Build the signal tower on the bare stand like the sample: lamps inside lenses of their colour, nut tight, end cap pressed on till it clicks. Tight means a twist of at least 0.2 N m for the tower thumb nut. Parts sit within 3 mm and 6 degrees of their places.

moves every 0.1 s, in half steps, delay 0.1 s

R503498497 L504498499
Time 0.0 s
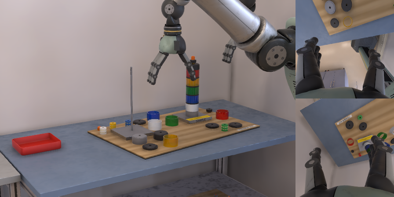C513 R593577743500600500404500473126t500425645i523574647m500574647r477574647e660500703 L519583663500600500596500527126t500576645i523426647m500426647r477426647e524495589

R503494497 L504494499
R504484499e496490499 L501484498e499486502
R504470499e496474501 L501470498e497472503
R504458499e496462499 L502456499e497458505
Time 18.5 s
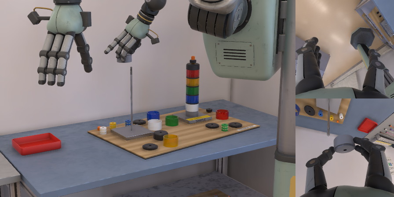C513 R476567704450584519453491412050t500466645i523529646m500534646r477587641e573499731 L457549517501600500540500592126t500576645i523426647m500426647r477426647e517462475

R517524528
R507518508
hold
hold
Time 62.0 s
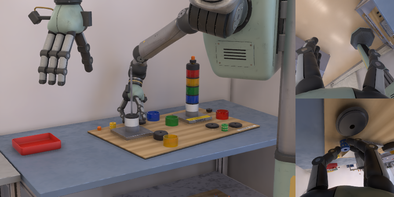C513 R476640736483584449587489453021t500482644i523512645m500520647r477586641e538538717 L457549517501600500540500592126t500576645i523426647m500426647r477426647e518462475

R513430494500508500500r500497502
R522422489500520500500r500496502
R527426486500530500500
R529432485500536500500r500499500
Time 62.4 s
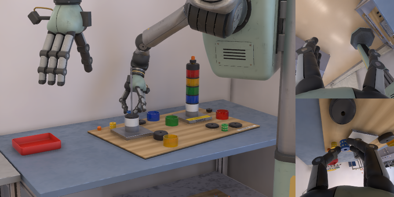C513 R478627735479584451584490446021t500482645i523512645m500520647r477583643e548525726 L457549517501600500540500592126t500576645i523426647m500426647r477426647e518462475

R528438483498536501500r500499500
R526442484498536501500
R526446484500536500500r500497501
R528448481500536500500
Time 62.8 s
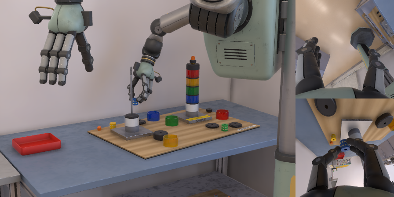C513 R484614732466584458566490426021t500482645i523512645m500520647r477580644e572518733 L457549517501600500540500592126t500576645i523426647m500426647r477426647e517462475

R528448481498536501500
R526450484498536499500
R524450484500538500500
R524450482500538500500
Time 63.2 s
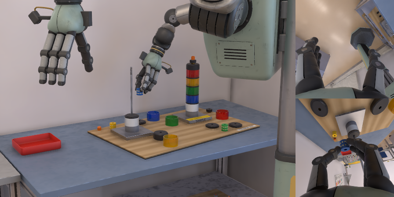C513 R489603729456584469543489410021t500482645i523512645m500520647r477578645e591516734 L457549517501600500540500592126t500576645i523426647m500426647r477426647e517462475

R521450481498536501500
R519448480500536500500
R514448479500538500500
R512448478500538500500
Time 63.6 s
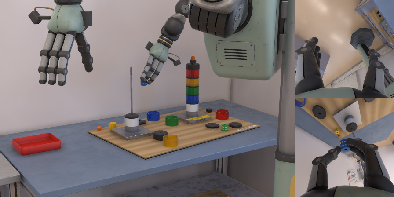C513 R494592726449584482517490402021t500482645i523512645m500520647r477578645e604516732 L457549517501600500540500592126t500576645i523426647m500426647r477426647e517462475

R507448475499536498500
R498446471499536498500
R487448471500536500500
R476450468500538500500
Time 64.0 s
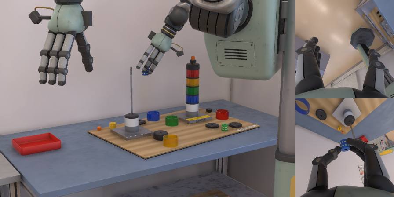C513 R495581721446584497489489401021t500482645i523512645m500520647r477578645e607516731 L457549517500600500540500592126t500576645i523426647m500426647r477426647e517462475

R465454467500538500500
R453456464500538500500
R455472463500530500500
R464492471500520500500
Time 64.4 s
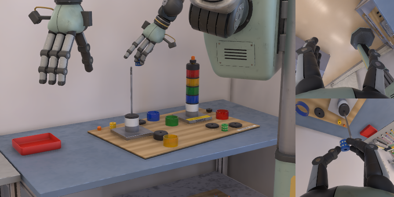C513 R488572714447584512462489408021t500482645i523512645m500520647r477578645e593510734 L457549517500600500540500592126t500576645i523426647m500426647r477426647e517462475

R480506483499510498500e456482499
R493504492
hold
R504498501501500502500
